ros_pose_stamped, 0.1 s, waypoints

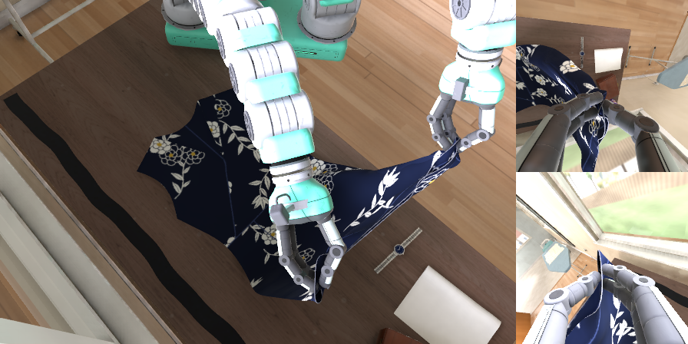R 928 178 1239, 81 34 -47, 9 -87 -48, 0, tips 0 -10 146, 12 6 147, -12 6 147. L 676 403 1242, 42 16 -89, 57 71 40, 0, tips 0 6 144, 12 -7 147, -12 -13 144. Camera 1065 95 1878, -42 -3 -91, -11 99 2
right_pose: {position: {x: 0.9280, y: 0.1782, z: 1.2395}, orientation: {x: -0.855, y: 0.076, z: -0.452, w: 0.241}}
right_gripper: {position: 0.0000}
right_thumb: {thumb_x: 0.0000, thumb_y: -0.0096, thumb_z: 0.1463}
right_index: {index_x: 0.0115, index_y: 0.0060, index_z: 0.1470}
right_middle: {middle_x: -0.0115, middle_y: 0.0055, middle_z: 0.1467}
left_pose: {position: {x: 0.6755, y: 0.4026, z: 1.2419}, orientation: {x: 0.345, y: 0.909, z: 0.154, w: 0.173}}
left_gripper: {position: 0.0000}
left_thumb: {thumb_x: 0.0000, thumb_y: 0.0055, thumb_z: 0.1442}
left_index: {index_x: 0.0115, index_y: -0.0069, index_z: 0.1467}
left_middle: {middle_x: -0.0115, middle_y: -0.0125, middle_z: 0.1445}

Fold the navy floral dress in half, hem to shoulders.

right_pose: {position: {x: 0.9278, y: 0.1781, z: 1.2393}, orientation: {x: -0.856, y: 0.073, z: -0.452, w: 0.240}}
right_thumb: {thumb_x: 0.0000, thumb_y: 0.0102, thumb_z: 0.1364}
right_index: {index_x: 0.0115, index_y: -0.0087, index_z: 0.1403}
right_middle: {middle_x: -0.0115, middle_y: -0.0074, middle_z: 0.1407}
left_pose: {position: {x: 0.6744, y: 0.4034, z: 1.2421}, orientation: {x: 0.344, y: 0.910, z: 0.156, w: 0.173}}
left_thumb: {thumb_x: 0.0000, thumb_y: -0.0071, thumb_z: 0.1378}
left_index: {index_x: 0.0115, index_y: 0.0060, index_z: 0.1410}
left_middle: {middle_x: -0.0115, middle_y: -0.0062, middle_z: 0.1420}
